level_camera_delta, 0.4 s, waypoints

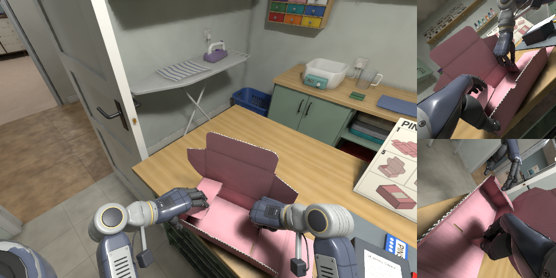R 161 585 287, 13 96 26, -89 0 45, 0, tips 15 37 123, 21 49 125, 3 51 124, -13 51 122, -28 51 109. L -48 547 296, 35 90 24, -76 43 -49, 84, tips 15 3 125, 21 -96 125, 4 -96 125, -13 -97 122, -27 -97 106. Base. Head 14 40. Camera 1489, 0 65 76, 100 0 0

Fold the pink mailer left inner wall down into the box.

R500504500500501500500t504531484i497479489m501494497r501496498l500499500 L500500499500500500499t500500500i500502501m500500500r500500500l500500500 B500500500
